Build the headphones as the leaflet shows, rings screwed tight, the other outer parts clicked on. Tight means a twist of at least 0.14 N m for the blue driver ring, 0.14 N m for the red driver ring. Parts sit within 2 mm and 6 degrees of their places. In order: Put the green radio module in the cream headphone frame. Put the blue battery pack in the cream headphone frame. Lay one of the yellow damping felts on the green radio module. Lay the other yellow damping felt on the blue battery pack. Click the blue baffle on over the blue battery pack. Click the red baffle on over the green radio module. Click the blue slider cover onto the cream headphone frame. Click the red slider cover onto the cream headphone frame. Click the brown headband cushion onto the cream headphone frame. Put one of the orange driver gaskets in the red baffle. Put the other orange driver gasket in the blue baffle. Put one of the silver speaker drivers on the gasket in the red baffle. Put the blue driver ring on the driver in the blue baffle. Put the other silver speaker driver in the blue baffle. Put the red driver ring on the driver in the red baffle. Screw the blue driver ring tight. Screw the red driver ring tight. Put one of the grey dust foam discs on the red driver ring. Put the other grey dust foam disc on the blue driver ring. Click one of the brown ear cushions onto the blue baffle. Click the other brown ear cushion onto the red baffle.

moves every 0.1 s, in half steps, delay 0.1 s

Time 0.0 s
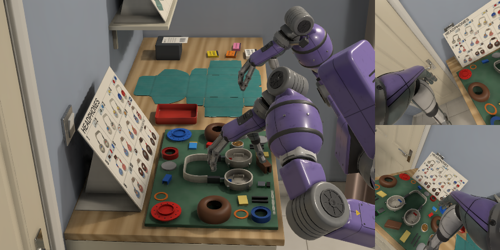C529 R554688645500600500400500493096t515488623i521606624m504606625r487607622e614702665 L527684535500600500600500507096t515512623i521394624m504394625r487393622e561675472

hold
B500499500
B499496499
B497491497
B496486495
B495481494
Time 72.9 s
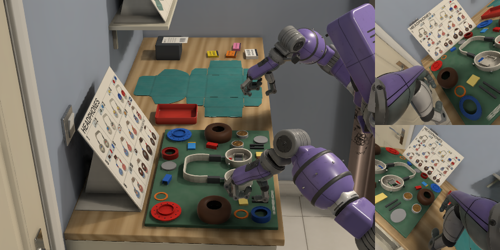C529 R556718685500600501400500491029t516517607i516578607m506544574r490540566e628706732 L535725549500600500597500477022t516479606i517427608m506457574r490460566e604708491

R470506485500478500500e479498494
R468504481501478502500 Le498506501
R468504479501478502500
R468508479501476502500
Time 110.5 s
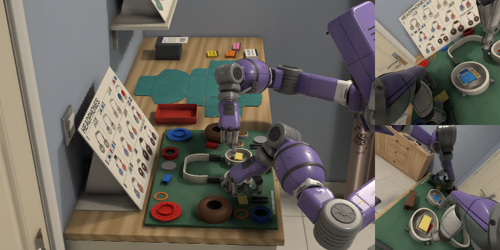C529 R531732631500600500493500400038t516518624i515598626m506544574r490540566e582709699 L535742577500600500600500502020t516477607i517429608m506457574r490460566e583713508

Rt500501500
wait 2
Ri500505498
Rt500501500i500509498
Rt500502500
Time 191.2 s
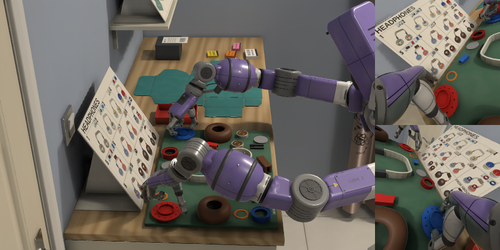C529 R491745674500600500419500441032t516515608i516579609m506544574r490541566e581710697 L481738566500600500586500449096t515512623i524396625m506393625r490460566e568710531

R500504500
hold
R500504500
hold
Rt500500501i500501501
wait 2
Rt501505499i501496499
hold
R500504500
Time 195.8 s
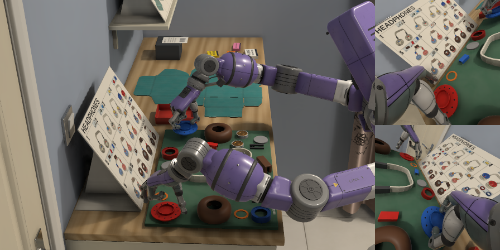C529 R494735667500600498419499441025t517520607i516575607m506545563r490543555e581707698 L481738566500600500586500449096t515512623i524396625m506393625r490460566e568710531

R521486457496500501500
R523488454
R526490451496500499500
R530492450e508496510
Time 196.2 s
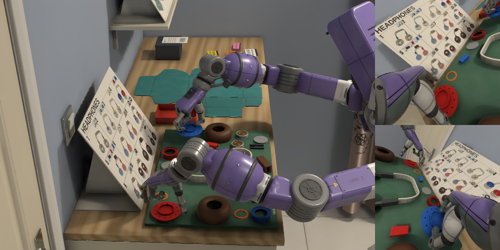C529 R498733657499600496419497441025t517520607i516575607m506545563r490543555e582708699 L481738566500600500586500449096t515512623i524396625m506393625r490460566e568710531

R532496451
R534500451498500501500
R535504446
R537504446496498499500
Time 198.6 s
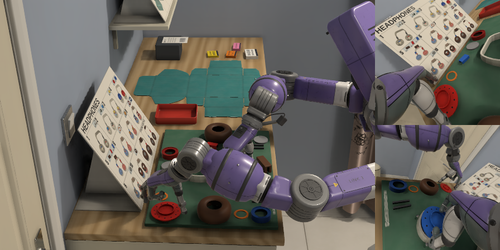C529 R534737601499599490419494441025t516520606i516575607m506545563r490543555e577710690 L481738566500600500586500449096t515512623i524396625m506393625r490460566e568710531

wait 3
Lm500501500
Li497498499m499515500
Li494498499m498547485
Li493499499m499556465
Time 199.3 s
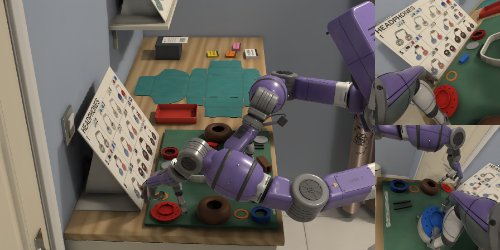C529 R534737601500599490420494441025t516520606i516575607m506545563r490543555e577710690 L481738566500600500586500449096t515512623i523396625m506397625r490460566e568710531

Li494498499m501543453
Lm502519463
hold
hold
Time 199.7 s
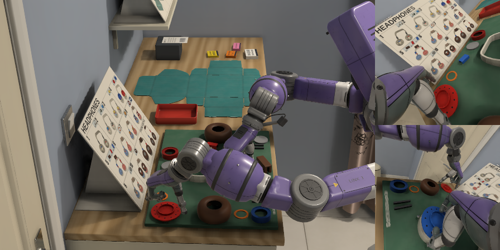C529 R534737601500599490420494441025t516520606i516575607m506545563r490543555e577710690 L481738566500600500586500449073t515512623i515394624m506455580r490460566e568710531

hold
R498504501
R497508499
hold
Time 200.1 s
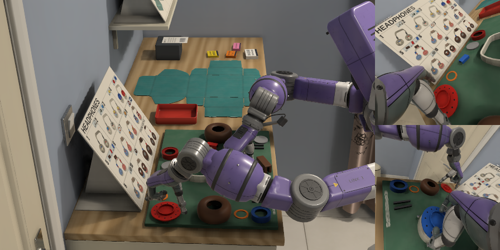C529 R534738601499599490420493441025t516520606i516575607m506545563r490543555e577710690 L481738566500600500586500449072t515512623i515394623m507457574r490460566e568710531

hold
R500500500
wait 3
R501502502
R501504502
R500504500
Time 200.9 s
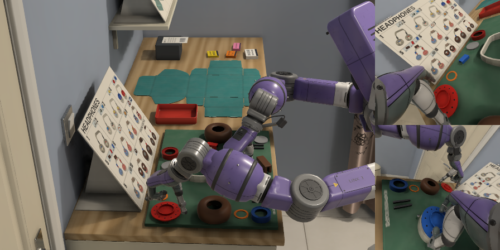C529 R534739601499599490420494441025t516520606i516575607m506545563r490543555e577710690 L481738566500600500586500449072t515512623i515394623m507457574r490460566e568710531

hold
R500502500
R500504500
R500504500
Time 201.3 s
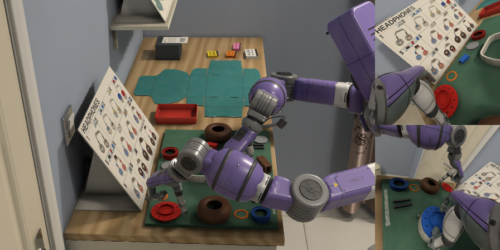C529 R534739601500599490420494441025t516520606i516575607m506545563r490543555e577711690 L481738566500600500586500449072t515512623i515394623m507457574r490460566e568710531

R499504498
R499504498
R500506500
hold
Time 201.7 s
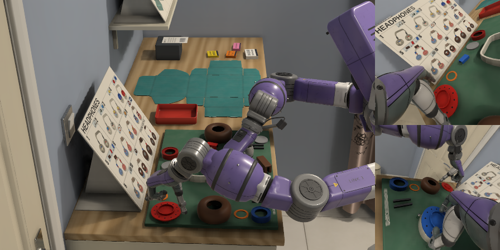C529 R534740601499599490420493441025t516520606i516575607m506545563r490543555e577711690 L481738566500600500586500449072t515512623i515394623m507457574r490460566e568710531

R500500500
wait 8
Rt501506499
hold
hold
R500504500
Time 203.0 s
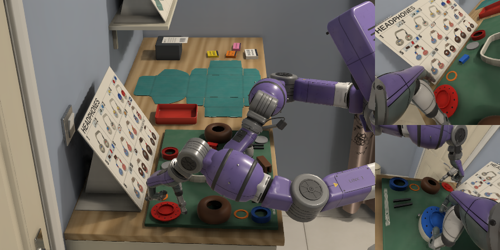C529 R534740601499599490420493441025t516520607i516575607m506545563r490543555e577711690 L481738566500600500586500449072t515512623i515394623m507457574r490460566e568710531

R500508500
R500512500
R500514500
hold
hold
R500512500
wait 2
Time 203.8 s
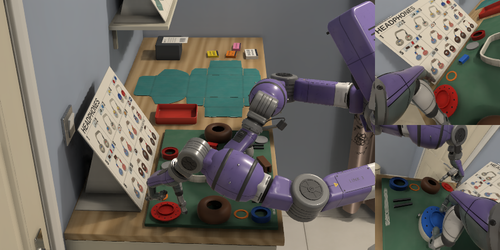C529 R534740601499599490420493441025t516519606i516575607m506545563r490543555e577712690 L481738566500600500586500449072t515512623i515394623m507457574r490460566e568710531

hold
hold
R500504500
R502506499
R502506499
R502504499
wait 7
R500502500
R502500499
hold
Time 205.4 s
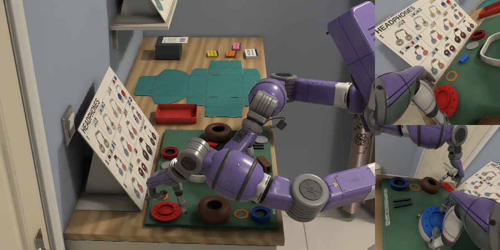C529 R534740601499599490420493441025t516520607i516575607m506545563r490543555e577712690 L481738566500600500586500449072t515512623i515394623m507457574r490460566e568710531

R502498499
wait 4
R500500500501502502500
hold
hold
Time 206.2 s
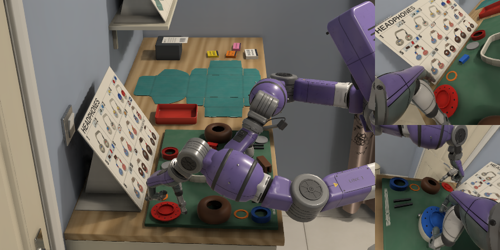C529 R534740601499599490419493441025t516520607i516575607m506545563r490543555e577711690 L481738566500600500586500449072t515512623i515394623m507457574r490460566e568710531

hold
Rt501503499i500497499 Lt500490501i500505502
R498500501t500500499i500499500 Lt500485501i500511502
Rt499499500i500501500 Lt500485499i500511502
R500502500t499498501i500502500 Lt500489493i500512499
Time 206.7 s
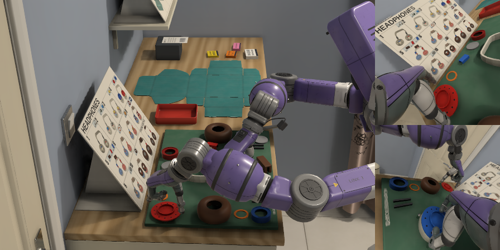C529 R534740601499599490419493441025t516519606i516575607m506545563r490543555e577711690 L481738566500600500586500449056t515501624i515402626m507457574r490460566e568710531

Rt499497501i500503500 Lt500489486i500511492
Rt499497502i499503502 Lt500491486i500511488
Ri499502501 Lt500495491i500508487
R501502502t500497502 Lt500498496i500503492
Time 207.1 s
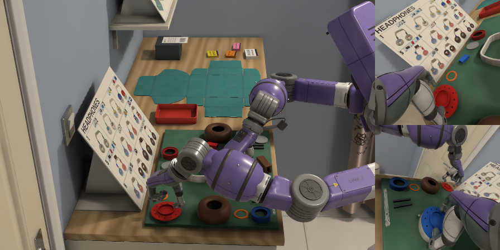C529 R534740600499599490419493442029t515518607i516578608m506545563r490543555e577711690 L481738566500600500586500449035t515487611i515417616m507457574r490460566e568710531

Rt500496502 Lt499499499i501502495
Lt500499499
R501502502 Li500501498
R501492502t500495501
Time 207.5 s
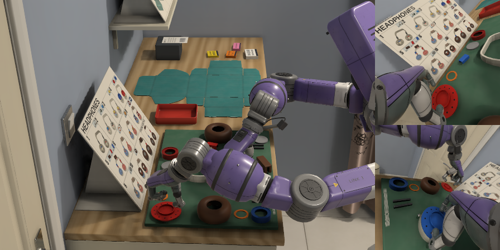C529 R534740601499600490419493442029t515517608i516579609m506545563r490543555e577711690 L481738566500600500586500449032t515485608i516421609m507457574r490460566e568710531

R499482504500498500500 L500502500
R496472512500496500500t500498500m500500502r500499502
R491470522502496499500t500501499m500499506r500499505 L500504500
R487470532502494499500m500498507r500499505 L500504500
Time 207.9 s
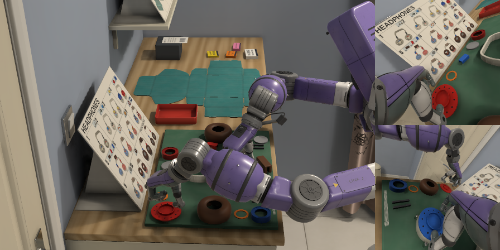C529 R533736602499600490420493440034t515513609i516579609m506545564r490543556e577710690 L481739566500600500586500449031t515485608i516421609m507457574r490460566e568710531

R485472539504492499500m500499507r500499505 L500504500
R484474546504490501500m500500506r500499505 L500504500
R482474553504490501500r500499504 L500504500
R481484557504488501500r500499504 L500506500
